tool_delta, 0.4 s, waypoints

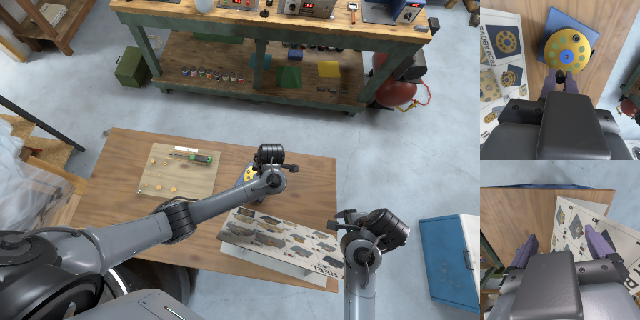R 331 713 39, 0 100 0, 5 0 -100, 94. L 89 779 246, -1 100 0, 33 0 94, 19. Base. Camera 912, 0 93 38, 100 0 0

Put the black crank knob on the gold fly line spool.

R500500500 L486503511499500489481 B499500500
